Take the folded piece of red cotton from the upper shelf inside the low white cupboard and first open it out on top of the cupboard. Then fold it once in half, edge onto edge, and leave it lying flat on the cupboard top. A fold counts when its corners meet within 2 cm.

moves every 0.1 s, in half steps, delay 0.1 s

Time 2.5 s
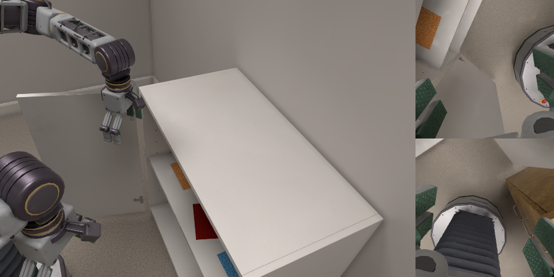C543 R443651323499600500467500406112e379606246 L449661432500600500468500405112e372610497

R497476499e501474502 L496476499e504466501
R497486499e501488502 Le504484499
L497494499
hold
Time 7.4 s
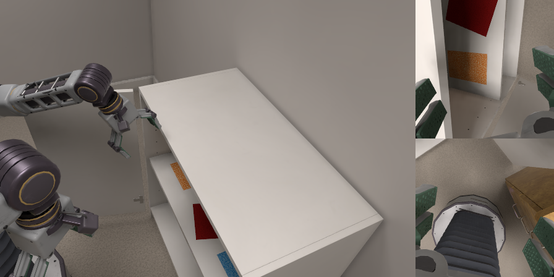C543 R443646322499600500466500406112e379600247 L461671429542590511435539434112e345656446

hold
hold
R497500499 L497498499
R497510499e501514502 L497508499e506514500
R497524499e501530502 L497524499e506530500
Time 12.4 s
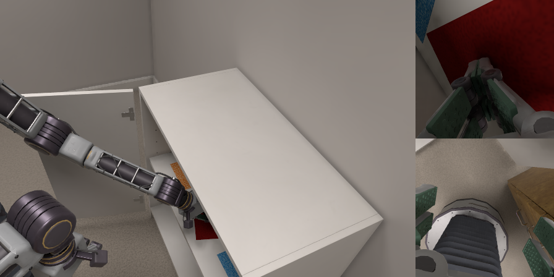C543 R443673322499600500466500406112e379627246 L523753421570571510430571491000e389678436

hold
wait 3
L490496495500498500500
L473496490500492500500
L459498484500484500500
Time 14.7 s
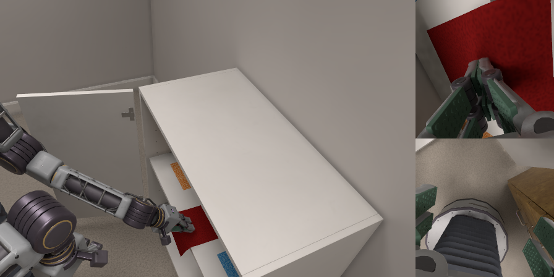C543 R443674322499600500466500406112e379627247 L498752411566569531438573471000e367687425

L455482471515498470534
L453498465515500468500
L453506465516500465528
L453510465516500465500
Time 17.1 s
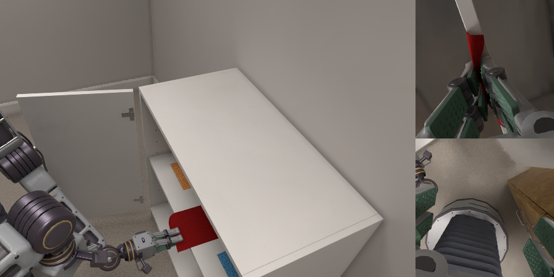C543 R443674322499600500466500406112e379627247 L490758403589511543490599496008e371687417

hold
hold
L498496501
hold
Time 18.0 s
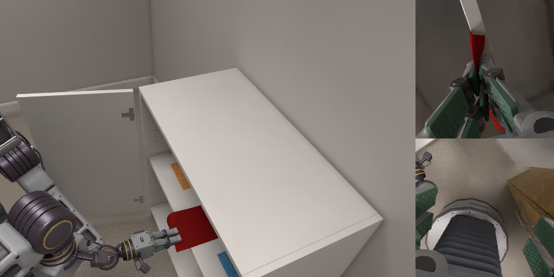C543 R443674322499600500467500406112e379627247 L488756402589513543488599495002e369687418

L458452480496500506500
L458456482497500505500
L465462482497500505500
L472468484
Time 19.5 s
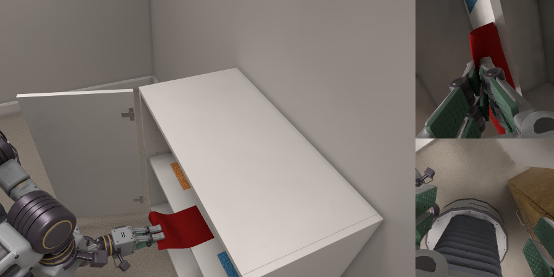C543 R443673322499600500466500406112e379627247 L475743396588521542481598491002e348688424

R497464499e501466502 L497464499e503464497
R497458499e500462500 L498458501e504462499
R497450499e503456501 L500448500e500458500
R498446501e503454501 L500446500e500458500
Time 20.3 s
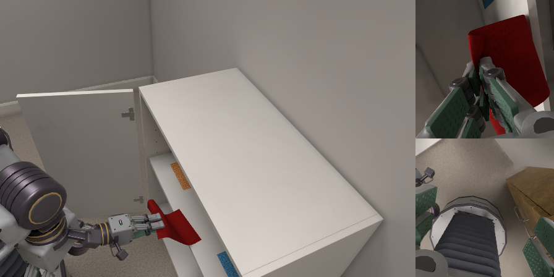C543 R443656322499600500466500406112e379610246 L475726396588521542481598491002e347672424

R498458501e501460502 L498460501e506460498
R496458501e501460502 L498458501e504460499
R498458501e501460502 L498456501e503460497
R497456499e501460502 L500456500e503460497
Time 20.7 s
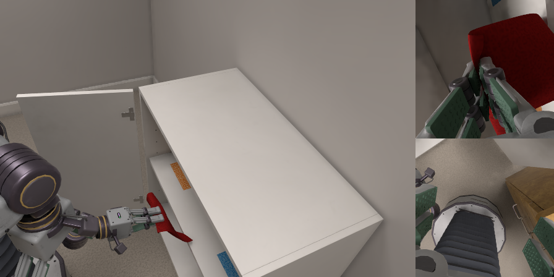C543 R443647322499600500467500406112e379601247 L475717396588521542481598491002e347663424

R497458499e501460502 L500458500e503460497
R498458501e501460502 L498456501e503460497
R498458501e501460502 L498458501e504458499
R498456501e501458502 L498458501e506458498
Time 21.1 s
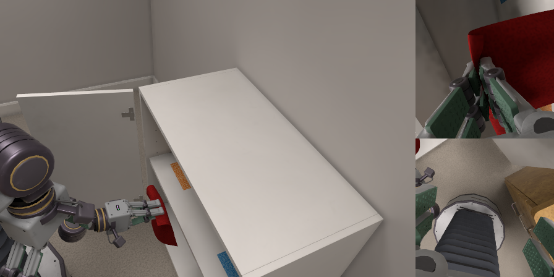C543 R443638322499600500466500406112e379592246 L475708396588521542481598491002e347654424

R497456499e501458502 L498456501e505458496
R497452499e501456502 L499450498e503458497
R497456499e501458502 L497454499e503458497
R498456501e501458502 L498456501e503458497
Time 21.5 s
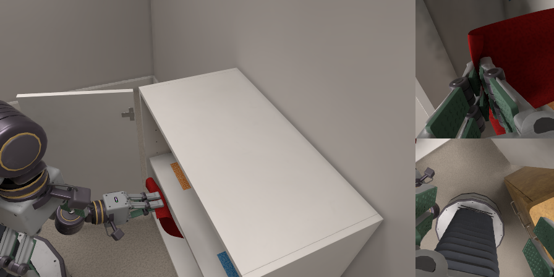C543 R443628322499600500466500406112e379583246 L475698396588521542481598491002e347645424

R498456501e501458502 L498456501e504458499
R498454501e501458502 L500454500e504458499
R497456499e501458502 L498454501e503458497
R497460499e501460502 L498460501e505458496
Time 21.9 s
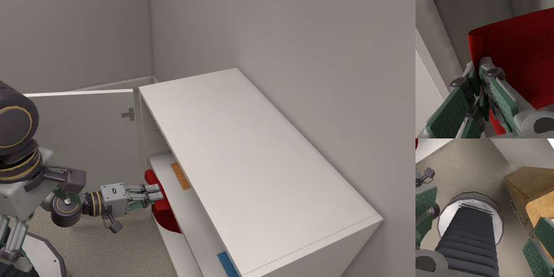C543 R443619322499600500466500406112e379574246 L475689396588521542481598491002e347636424

R498466501e499462503 L497466499e509458495
R498478501e499474503 L497476499e509470495
R496488501 Le508486498
R496496499 L498496501
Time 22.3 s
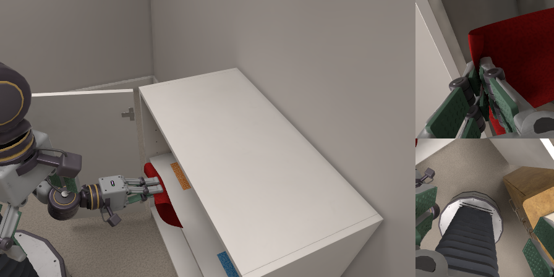C543 R443612322500600500467500406112e379566247 L475682396588521542482598491002e348627423

hold
hold
hold
hold
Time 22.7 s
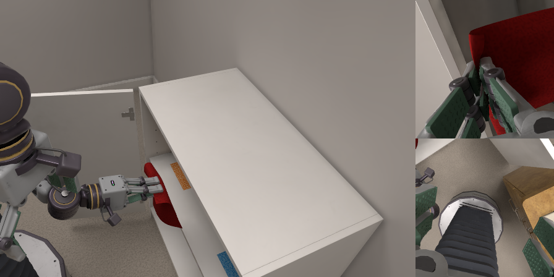C543 R443613322499600500467500406112e378566246 L475682396588521542481598491002e348627424

hold
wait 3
L499460504498502507500
L501422508496504512500
L499398511492504515500
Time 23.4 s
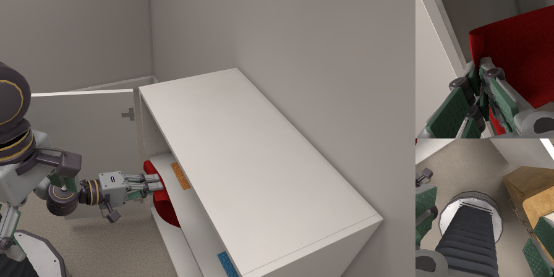C543 R443613322499600500466500406112e379566246 L476677397588524541478597490002e346627424

L497394511492504515500
L499390511495504516500
L501390510495504516500
L502390512495504516500
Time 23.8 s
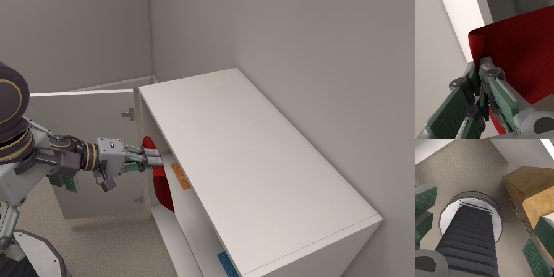C543 R443612322499600500466500406112e379566246 L475655399585538536465593486002e337625427

L500392513493504517500
L499392511493504517500
L499392511493504517500e542506499
L500390513493504517500
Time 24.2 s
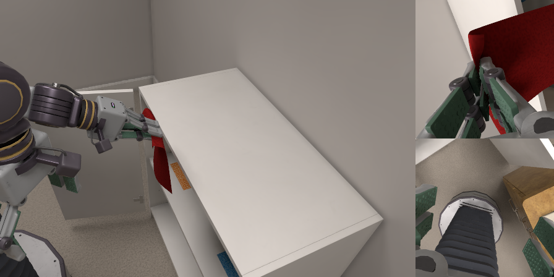C543 R443612322499600500466500406112e379566246 L475632402581550530453586482002e338625427

L503396516495504516500
L511412526497502516500
L521434544496500514500
L534462567497500509500
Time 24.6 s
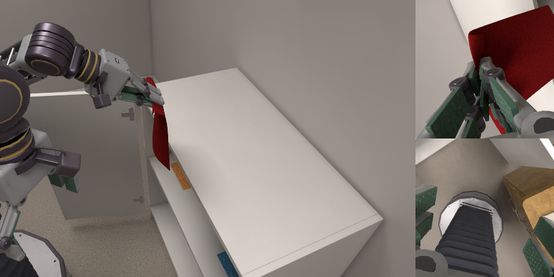C543 R443612322499600500466500406112e379566246 L477612406575561526442579481002e350627426

L545484586
L549494593499500503500
L549496593499500503500e544492524
L549494593499498503500
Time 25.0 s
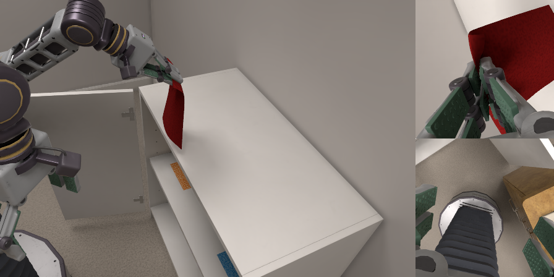C543 R443612322499600500466500406112e378566246 L487609425573564524439577480002e360626431

L549494591499498504500
L549494591
L549494593499500503500
L549494593499500503500e552478529
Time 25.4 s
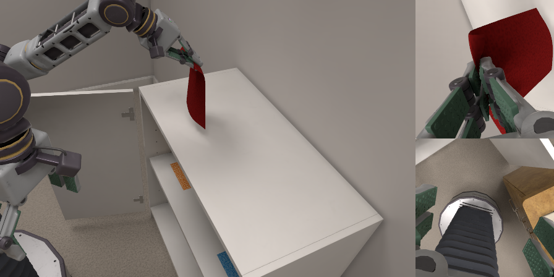C543 R443612322499600500466500406112e378566246 L498609445571567524437575479002e369623437

L549494593499500504500e554476529
L549494591e552472531
L549494593499498503500e553468533
L549494591499498504500e555466533
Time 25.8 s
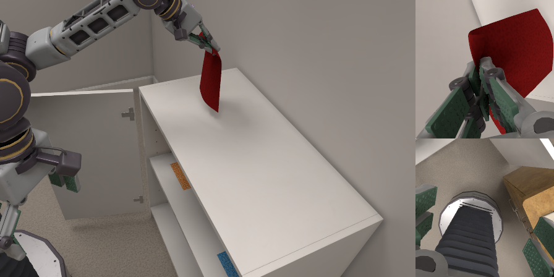C543 R443612322499600500466500406112e378566246 L510608465569569523435572478002e379618444

L550496589e557462532
L556500576501500502500e557460526
L562508560
L554520535
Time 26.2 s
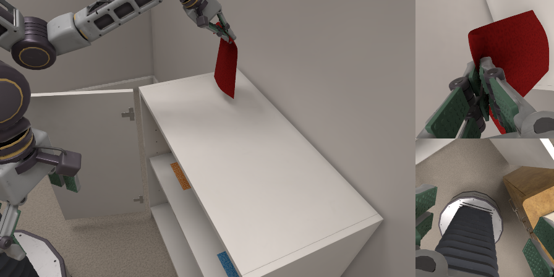C543 R443612322499600500466500406112e378566246 L522609483567571522433571477002e391610451

L537532515
L499548498
L464560487
L443564479
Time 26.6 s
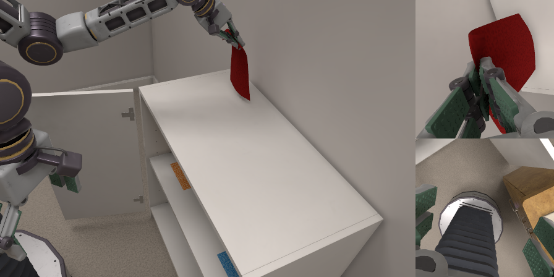C543 R443612322499600500467500406112e378566246 L527618486567571522433571477002e395607452

L434560479e439538482
L434560477e438536478
L436562477500500500500
L441560479501500497500
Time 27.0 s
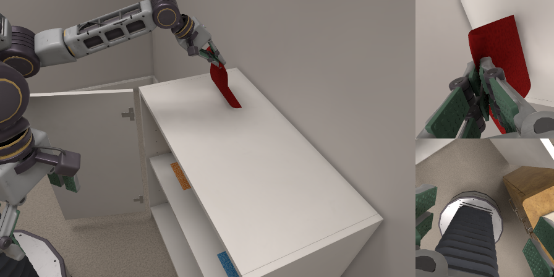C543 R443612322499600500466500406112e378566246 L514631482568570523434571477002e380616448

L441562479501500496500
L439562480503500495500
L439560480503500495500
L436556479502500493500e433516469
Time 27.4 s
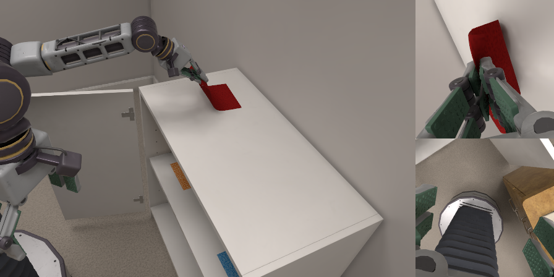C543 R443612322499600500466500406112e378566246 L501646477570568524436574479002e364622444

L434552477502500493500e430514466
L436546479502500493500e435508469
L445540480503500495500
L455530485503500495500
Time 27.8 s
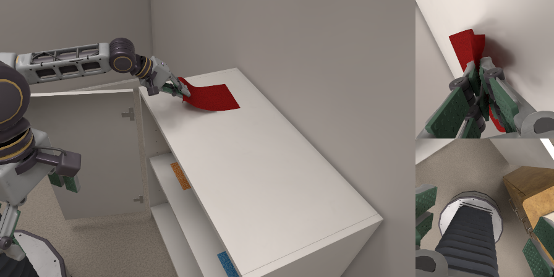C543 R443612322499600500466500406112e378566246 L488657473573564525440577479002e348625438

L467522488
L481512494
hold
L497498499
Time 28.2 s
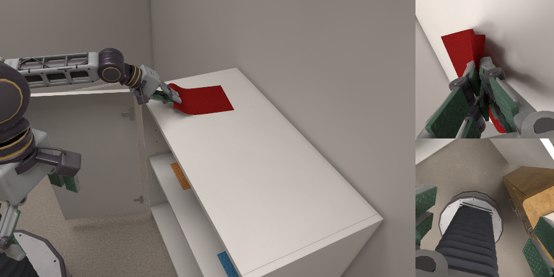C543 R443612322499600500466500406112e378566246 L482662471574562525441579480002e340624434

L497496499
L497496499500500500518
L497494499
L495492497500500500514
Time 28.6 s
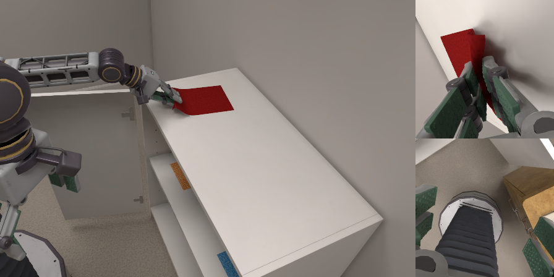C543 R443612322499600500467500406112e378566246 L482662471574562525441578480013e340624435

L484482495498500507500
L472470490496500514503
L465458488493500517500
L465458488490496520504
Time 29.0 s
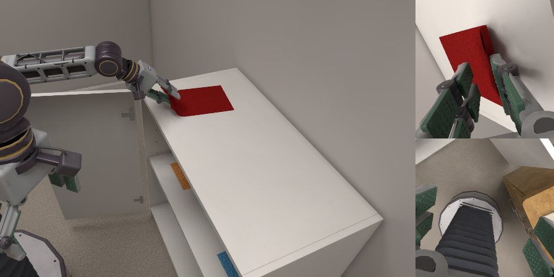C543 R443612322499600500466500406112e378566246 L479658469570567524436574478025e339624435

L478466497489488516500
L496476506487478511505
L506484513484470509500
L509486516484468507505e559512468
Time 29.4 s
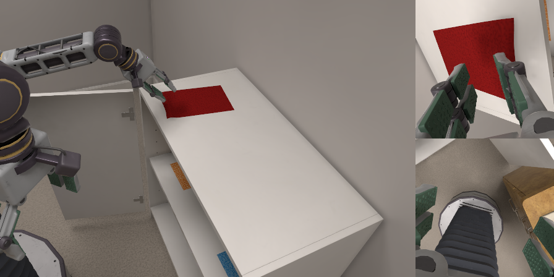C543 R443612322499600500466500406112e378566246 L475652470560577524432564464035e341624435

L509486514483468506500
L509486514483468506504
L509486514485468507500
L509486516485468507505
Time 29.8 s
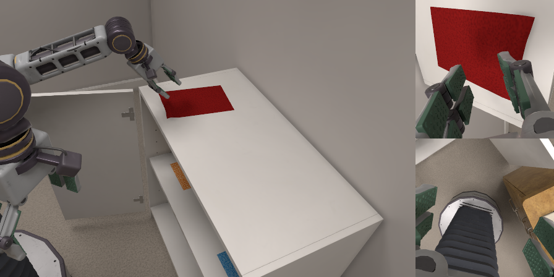C543 R443612322499600500467500406112e379566246 L478650473550583526441555441044e353626429

L509488516485468505500
L509486514485468505504
L509486514484468507500
L509486514484468507505
